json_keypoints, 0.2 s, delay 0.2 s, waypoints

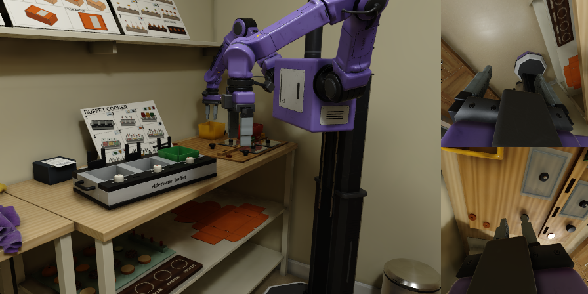R 272 -645 167, 4 -1 -100, -88 48 -4, 30. L 441 340 270, 0 0 -100, 0 -100 0, 94. Base. Camera 739 1235 472, -26 -94 -24, -96 26 1
{"right": {"points": [268.0, -643.4, 286.7, 294.4, -656.7, 167.7, 250.3, -632.7, 165.8]}, "left": {"points": [440.6, 340.0, 390.3, 440.6, 282.9, 270.4, 440.6, 396.9, 270.3]}, "base": [0.0, 0.0, 0.000]}

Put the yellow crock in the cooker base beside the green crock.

{"right": {"points": [197.8, -755.2, 273.5, 221.2, -776.8, 155.2, 184.7, -743.2, 152.3]}, "left": {"points": [441.0, 340.0, 390.2, 441.0, 283.1, 270.2, 441.0, 397.1, 270.2]}, "base": [0.3, 0.0, 0.000]}
